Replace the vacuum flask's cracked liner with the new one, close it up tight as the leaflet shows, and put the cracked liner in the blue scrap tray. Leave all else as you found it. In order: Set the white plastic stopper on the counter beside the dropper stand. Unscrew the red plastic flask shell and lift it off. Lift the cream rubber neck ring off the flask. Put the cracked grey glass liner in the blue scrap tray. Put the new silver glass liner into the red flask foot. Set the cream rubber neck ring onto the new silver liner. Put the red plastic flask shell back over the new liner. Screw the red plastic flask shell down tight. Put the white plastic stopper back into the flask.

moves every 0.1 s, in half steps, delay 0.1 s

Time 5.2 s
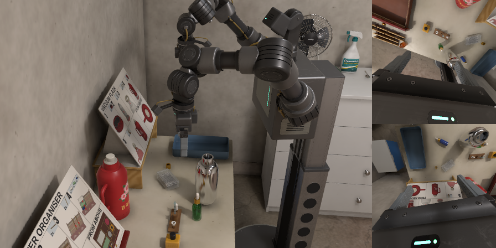C530 R504660629500600500508500400110e531593685 L501675526500600500492500600110e563596513

hold
R500496500 L500496500
R500486500e500486500 L500486500e500486500
R500470500e500470500 L500470500e500470500
R501454501e500454500 L501454501e500454500
R501442501e504448498 L501442501e502448504
R501440501e506446497 L501440501e502446504
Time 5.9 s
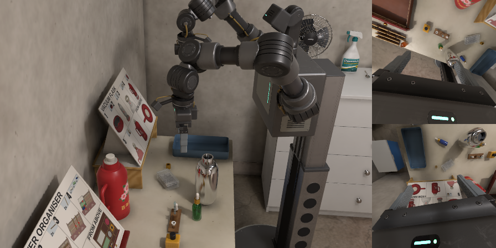C530 R504654629500600500508500400110e532586685 L501669526500600500492500600110e563588514

R500442500e506448497 L500444500e502448504
R500454500e500454500 L500454500e500454500
R500456500e499454501 L500456500e500454500
R500454500e499454501 L500454500e500454500
R500454500e500454500 L500454500e500454500
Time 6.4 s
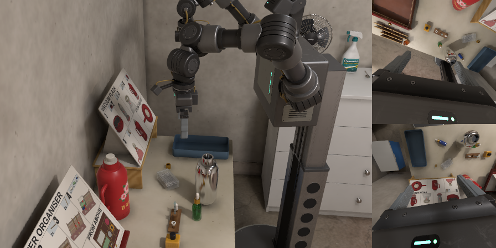C530 R504642629500600500508500400110e532577685 L501657526500600500492500600110e563579514

R501454501e500454500 L501452501e500454500
R501456501e499454501 L501454501e499454499
R500454500e499452501 L500454500e499452499
R500458500e494454503 L500460500e498456496
R500470500e493464504 L500470500e497464494
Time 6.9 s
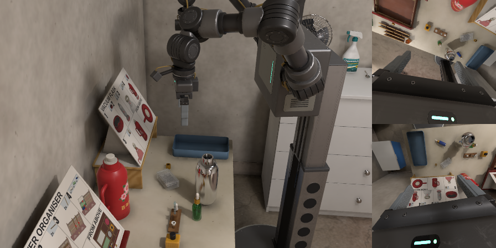C530 R504631629500600500508500400110e532565685 L501646526500600500492500600110e563568514

R500484500 L500484500
hold
hold
hold
hold
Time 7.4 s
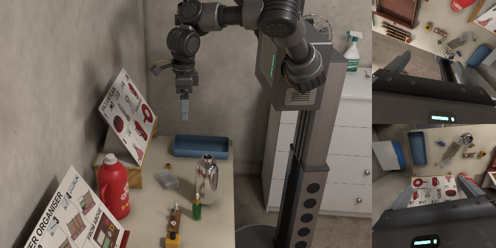C530 R504627629500600500508500400110e531561685 L501643526500600500492500600110e563563513

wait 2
L501496499500502500500
L503494494500504503500
L504490487502508504500
L508488480503510506500
L509482476503514508500
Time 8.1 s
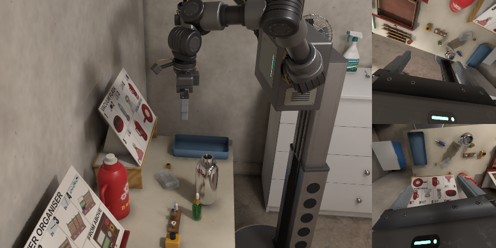C530 R504627629500600500508500400110e531561685 L501641524498600501497499600110e566563512

L512480470504518510500
L513478466505522513500
L515476461503526514500
L516476460503528517500
L520476459503532517500
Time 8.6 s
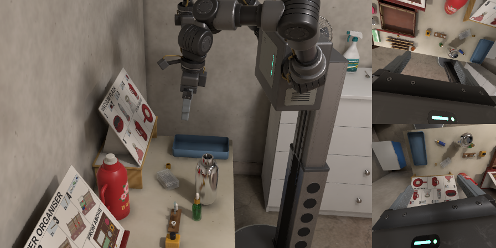C530 R504627629500600500508500400110e531561685 L504637517489599505513496599110e574564506

L523476456503536520500
L526476456502538521500
L526480456501542525500
L526484458501546528500
L526488461501550531500
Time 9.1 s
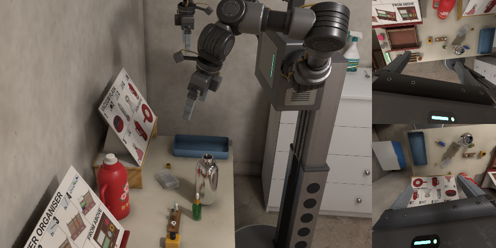C530 R504627629500600500508500400110e531561685 L510631507474596513543500590110e590568496

L523492467498554534500
L521496470495556537500
L515500478492558540500e566564458
L511502486490562543500
L504504496487564548500
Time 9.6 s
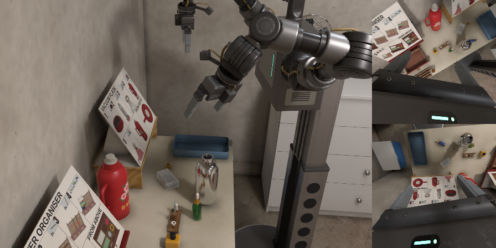C530 R504627629500600500508500400110e531561685 L515630499454584528578523558110e610584483

L497506506484566551500
L492508517481568554500
L489512526480566556500
R499500501 L491522533481560548500
L499536538485552536500
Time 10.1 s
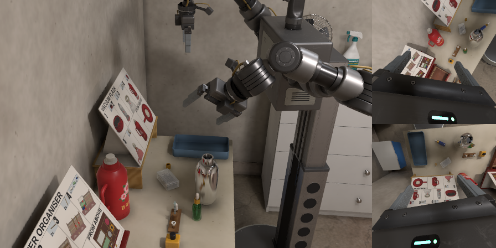C530 R504627629500600500508500400110e531561685 L514633503441567546577563508110e615608474

L507550542488546521500e481578485
Re500500500 L510556551492544514500e471574486
L507560559490546513500e459570491
L494556569486554520500e443562493
L479564585482566530500e422564497
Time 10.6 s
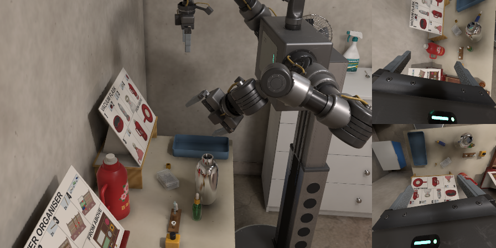C530 R504627629500600500508500400110e531561685 L514646515451563561562574474110e607625471

Re499498501 L465558600480576541500e405556503
L457552611477582547500e393542511
L460542620474586553500e383528518
Re503500500 L466532625471590556500e376508525
L474530617471586556500e387490531
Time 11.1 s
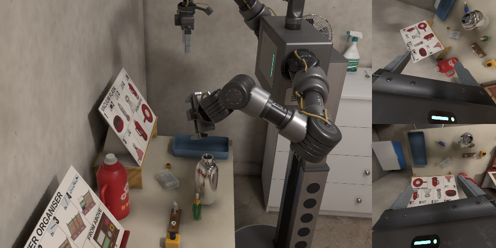C530 R504627629500600500508500400110e531561685 L506656538471561574509579439110e588634473

Re504506498 L480526611471586556500e390476536
L487518601471586556500e396460542
Re504506498 L492520589470584552500e403450546
L495514575469582550500e412438549
L498518562468580547500e422432553
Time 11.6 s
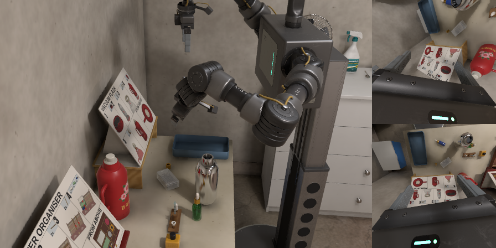C530 R503627629500600500508500400110e530560686 L502662562494571570435550443110e562627482

L500510547468578545500e432422554
L501512534468574539500e443418556
L498510520468572536500e453416558
L496504507468568533500e463416556
L496500496467564529500e471414556
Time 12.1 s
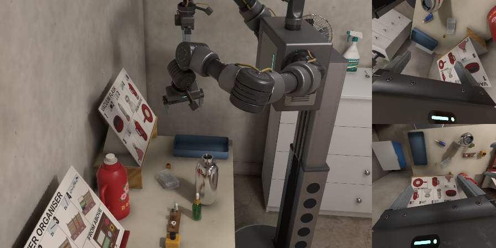C530 R504627629500600500508500400110e531561685 L502665571505587549401512489110e547610494

L495498487468558525500e480418553
L495496482469554520500e488422553
L492490476471548519500e495426548
L494488472472544515500e498434545
L492486470475538512500e502440541
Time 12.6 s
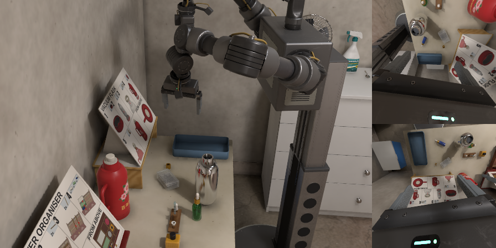C530 R504627629500600500508500400110e531561685 L500664567504597523406496533110e543591507

L494486469476534510500
L494486472479528508500e506452534
L494484475480524506500
L495486479485518505500
L497488483487514505500e507474518
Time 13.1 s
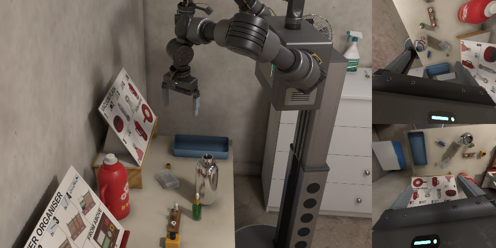C530 R504627629500600500508500400110e531561685 L499661560501600505417498556110e543579515

L500492486492510503500
L500494492
L501498496497502500500
hold
hold
